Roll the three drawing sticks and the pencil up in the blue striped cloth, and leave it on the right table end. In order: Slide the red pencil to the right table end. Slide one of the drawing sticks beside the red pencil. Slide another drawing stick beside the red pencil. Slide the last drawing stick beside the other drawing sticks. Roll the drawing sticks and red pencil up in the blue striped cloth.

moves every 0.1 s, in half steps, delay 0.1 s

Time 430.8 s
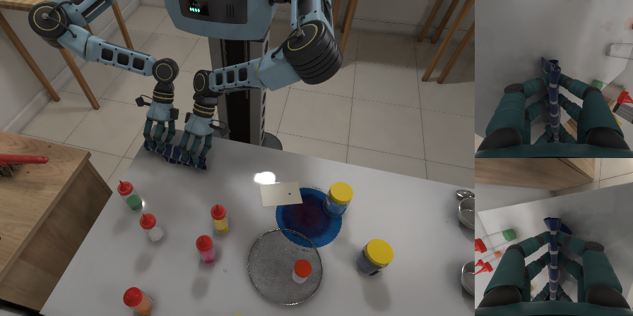C554 R430674393478580445530559575000t519492630i519508629m481508629r481492629e374602437 L458676382472583452455444430000t519508630i519492630m481492630r481509630e532588377

R512506528 L512506528502500499500e496502500
R511504526504500498500 L511504526504500498500
R511504526504500498500 L511502526505500497500
R509504522504500498500e503500496 L509502522
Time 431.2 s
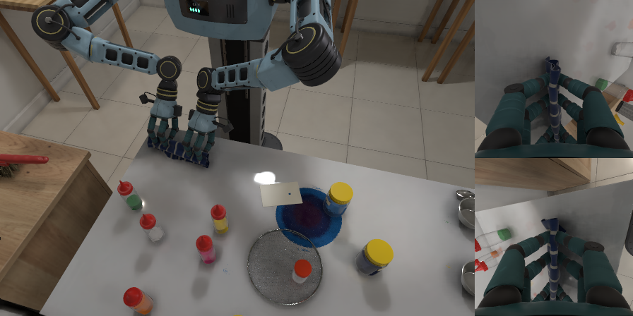C554 R432675397478581446530558575000t519492630i519508629m481508629r481492629e375604437 L460678386472583453455445430000t519508630i519492630m481492630r481509630e532589377

R509504518 L506502517
R505502511502500499500 L504502512502500499500
hold
L502500504
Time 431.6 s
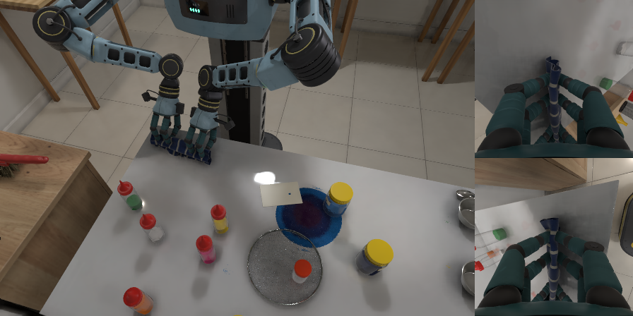C554 R433675400479582447530557576000t519492630i519508629m481508629r481492629e376604437 L461678389473585454455447429000t519508630i519492630m481492630r481509630e531590377

hold
hold
hold
hold
